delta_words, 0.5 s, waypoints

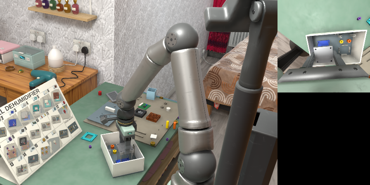R -22 812 1025, 0 100 0, -35 0 94, 59. Base. Camera 921, 2 47 88, 100 -5 0

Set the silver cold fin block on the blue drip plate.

R down 49 near 1 cw 1 close 9 B500501500
